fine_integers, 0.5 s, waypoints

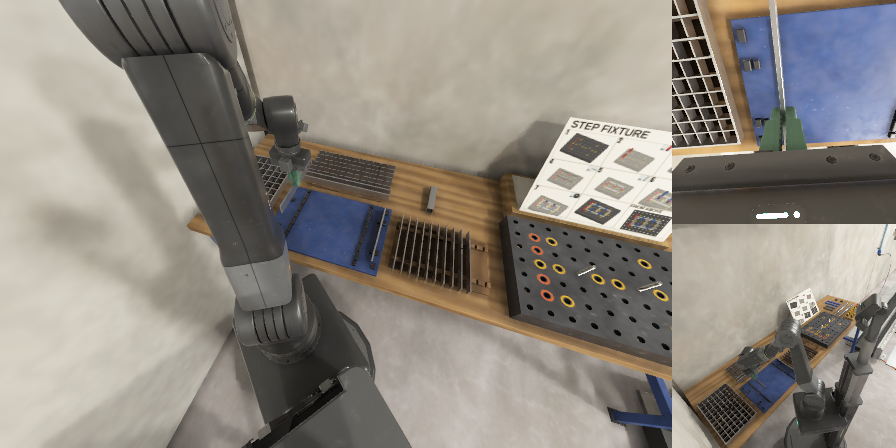R 417 -206 150, 0 0 -100, -76 -65 0, 4. Base. Head -32 54. Camera -106 -38 659, 50 -31 -81, -52 -85 0
41710,-20581,14961,-28470,13155,-3,421,0,0,0,-5509,9477

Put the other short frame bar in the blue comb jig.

41688,-20641,14985,-28460,13152,-2,21,730,559,0,-5518,9477
